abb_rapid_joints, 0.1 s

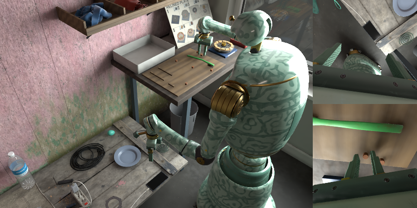R joints 69 54 -47 83 114 -128 -37, 554 -416 852, -1 0 -100, 98 20 -1, 27. L joints 14 6 4 103 54 -131 73, 422 292 630, 0 0 -100, 47 -88 0, 110. Torso joints 229. Base. Camera -139 991 1746, 46 -60 -66, -80 -61 0
T_ROB_R: MoveAbsJ [69.3,54.2,-46.7,82.7,114.5,-127.7,-37.0], vmax, fine, tool0;
T_ROB_R: g_MoveTo 26.7;
T_ROB_L: MoveAbsJ [14.1,6.0,3.9,102.5,53.9,-131.2,73.3], vmax, fine, tool0;
T_ROB_L: g_MoveTo 110.0;
Set_torso [228.9];
Set_base [0.0,0.0,0.0];

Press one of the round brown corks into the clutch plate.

T_ROB_R: MoveAbsJ [68.8,54.1,-46.5,82.5,113.7,-127.0,-37.6], vmax, fine, tool0;
